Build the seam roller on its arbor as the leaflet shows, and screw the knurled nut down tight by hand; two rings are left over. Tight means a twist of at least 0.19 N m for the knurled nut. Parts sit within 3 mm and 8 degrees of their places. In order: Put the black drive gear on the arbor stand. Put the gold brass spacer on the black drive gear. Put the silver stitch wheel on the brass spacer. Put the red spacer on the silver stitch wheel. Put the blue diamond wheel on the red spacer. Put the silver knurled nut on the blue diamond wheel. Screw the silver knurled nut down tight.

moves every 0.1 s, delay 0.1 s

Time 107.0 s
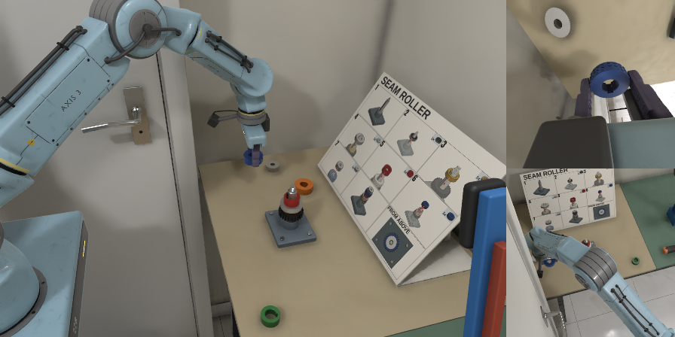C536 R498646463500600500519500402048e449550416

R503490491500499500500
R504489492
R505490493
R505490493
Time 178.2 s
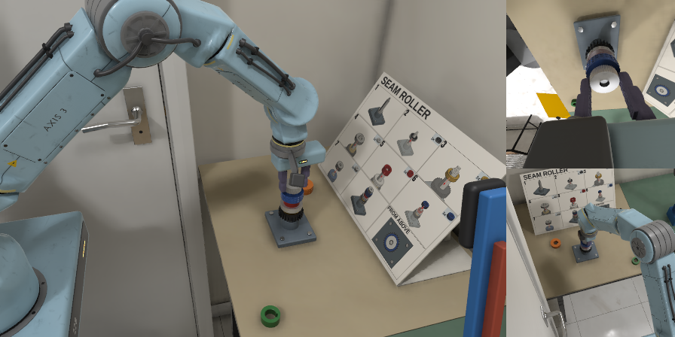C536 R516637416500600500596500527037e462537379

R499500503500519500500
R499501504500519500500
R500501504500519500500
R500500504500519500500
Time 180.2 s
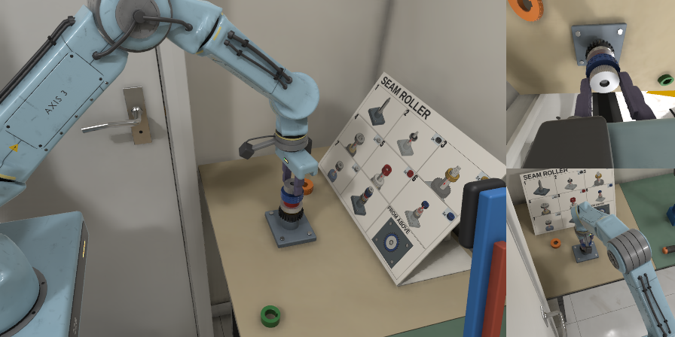C536 R518637422500600500538500408037e457540394

R504499501500519500500
R504499501500519500500
R504499501500519500500
R504499500500519500500
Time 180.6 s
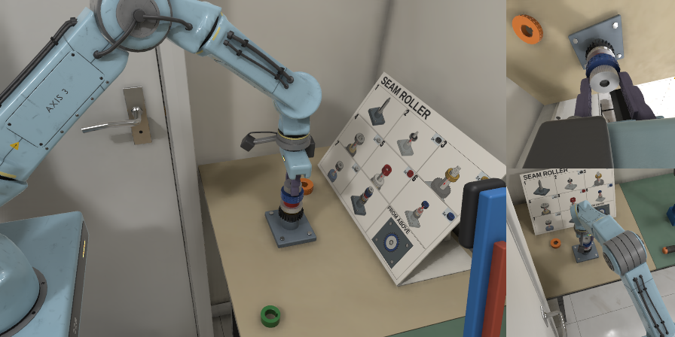C536 R520637422500600500506500400037e456541398

R504499500500519500500
R505499500500519500500
R504499500500519500500
R504499499500519499500
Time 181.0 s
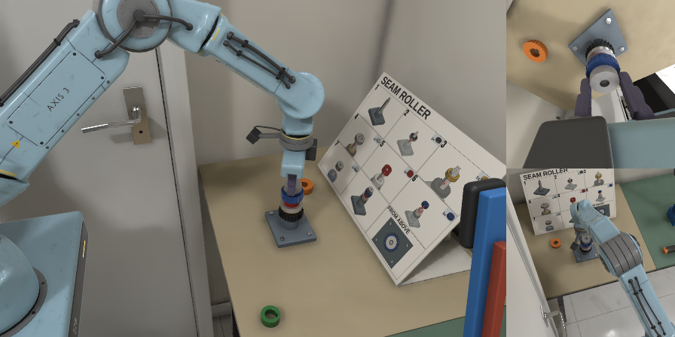C536 R521637422500600500477500403037e455543401

R504499499500519499500
R504499499500519500500
R504499498500519500500
R504499498500519500500
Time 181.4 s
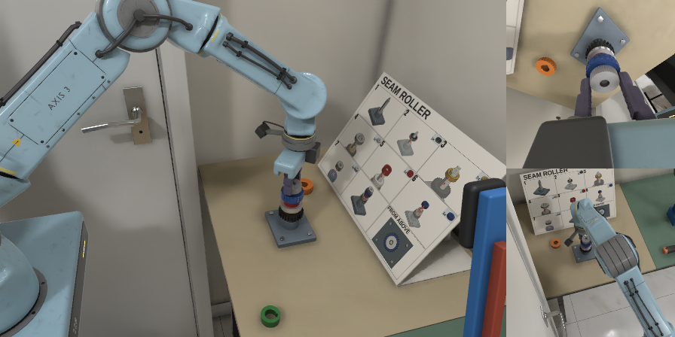C536 R522637422500600500450500414037e455544403

R503499497500520500500
R503498497500519500500
R503498498499519500500
R503498498499519500500
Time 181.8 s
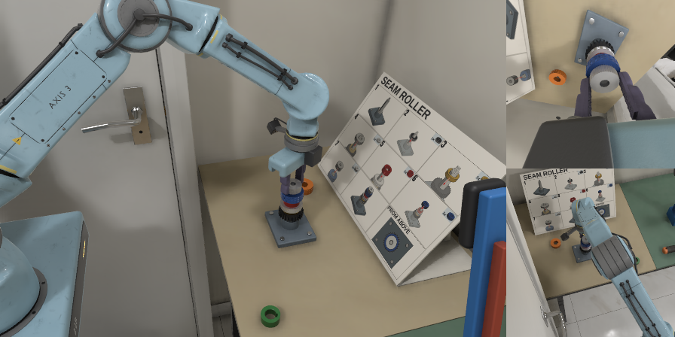C536 R523637421500600500426500432037e454546405

R502498497500519500500
R502498497500519500500
R502498497500519500500
R501498497500519500500
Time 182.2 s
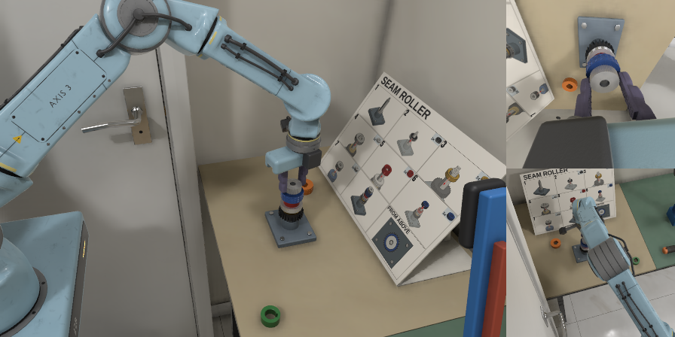C536 R524637420500600500410500456037e454547408

R501499497500520500500
R501499497500519500500
R501499497500519500500
R501499496500519500500e497505509
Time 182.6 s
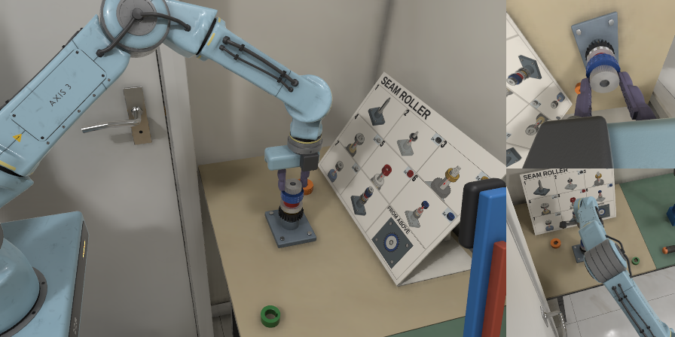C536 R525637419500600500401500485037e453548410

R500500496500519500500e496505509
R500500497499519500500e497504506
R500500497499519500500
R500500497500519500500
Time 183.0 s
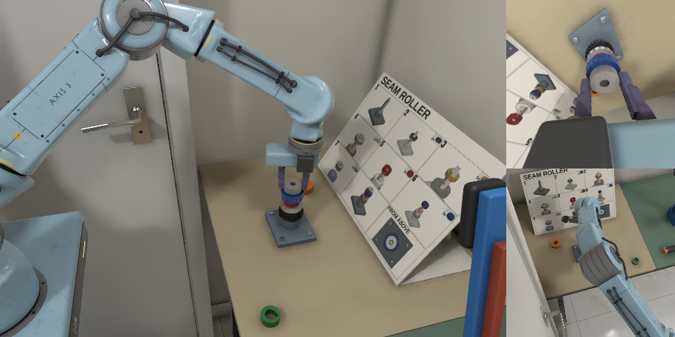C536 R525637417500600500401500514037e452550413

R500500497500516500500
R500499498500512500500
R500499499500507500500
hold
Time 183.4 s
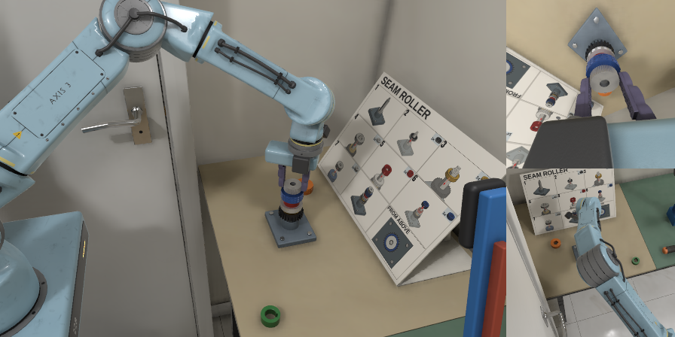C536 R525637416500600500405500532037e451551414

hold
R501499500500500500515
R501499500500500500511
hold
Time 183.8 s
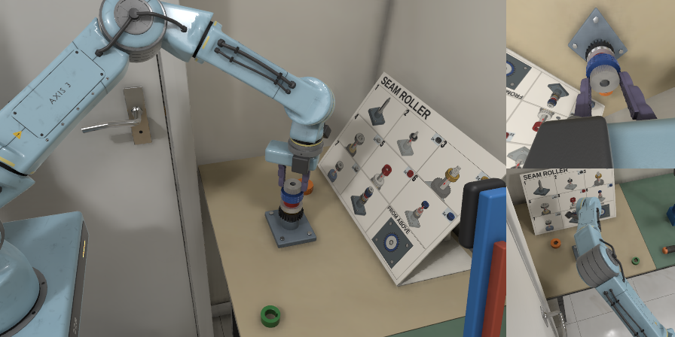C536 R525637416500600500406500533046e451551414

hold
hold
R501501499
R502501498500499500500
R503500499500495500500
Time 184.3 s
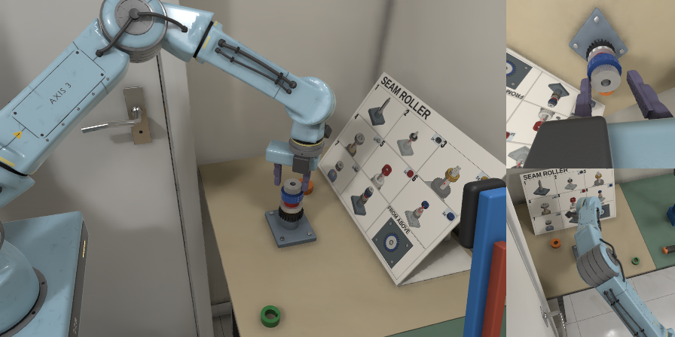C536 R526637416500600500405500532048e452551414

R503499501500491500500
R502500503500485500500
R501500504500480500500
R500500505500475500500
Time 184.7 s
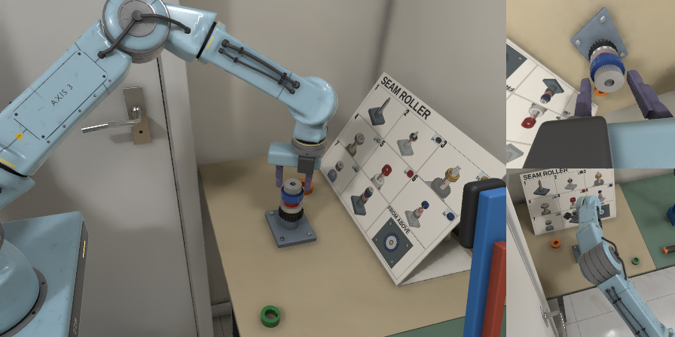C536 R526637417500600500401500511048e453551412

R500499505500471500500
R499500506500469500500
R498500507500468500500
R497500506500469500500
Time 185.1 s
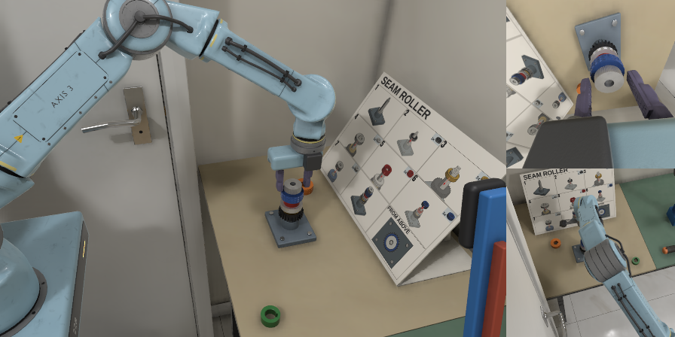C536 R526637419500600500404500471048e454549409

R497500506500469500500
R496500505500469500500
R496500505500470500500
R495499505500470500500
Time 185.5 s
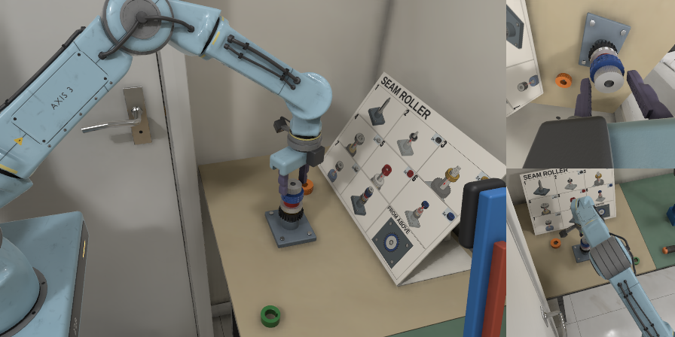C536 R524637422500600500433500426048e455546405

R495499504500469500500
R494500503500468500500
R494500502500469500500
R493499502500469500500
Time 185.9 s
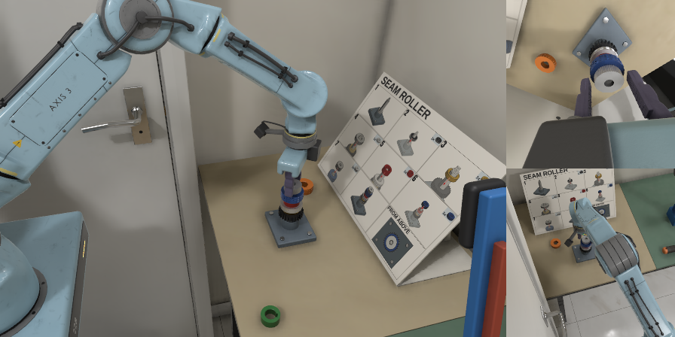C536 R522637423500600500475500403048e456544401

R493499501500469500500
R493500500500469500500
R493500499500469500500
R494500499500470500500
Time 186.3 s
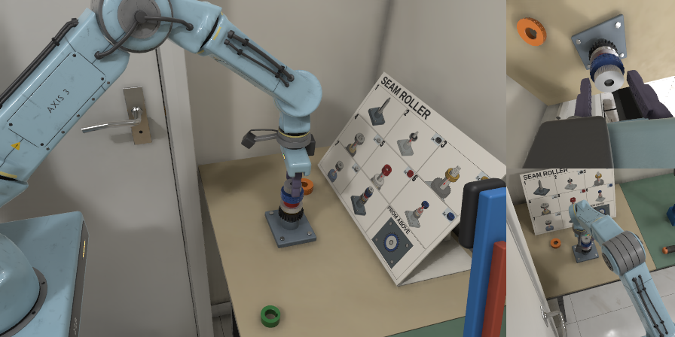C536 R519637424500600500523500403048e456541397

R495501498500470500500
R495500497500469500500
R494499496500469500500
R494500496500468500500
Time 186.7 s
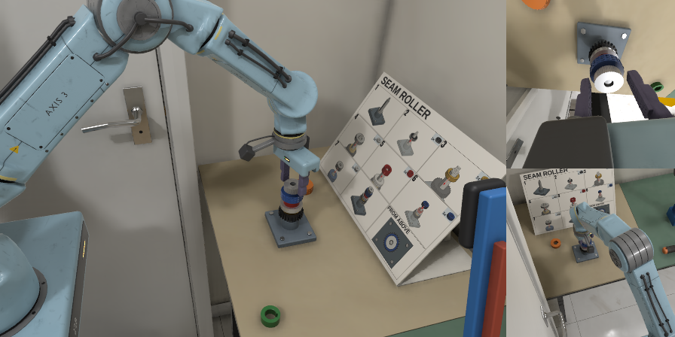C536 R516637422500600500565500424048e457539392

R496500495500469500500e501496491
R497500494500469500500
R498500494500469500500
R498500494500468500500
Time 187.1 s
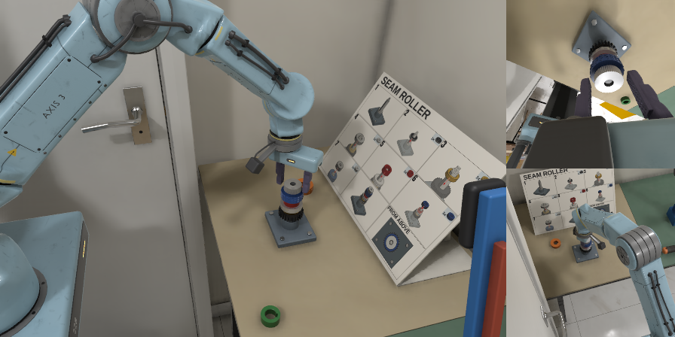C536 R515637420500600500590500456048e458537388

R498500494500468500500
R498500493500469500500
R500501493500469500500
R501500493500470500500
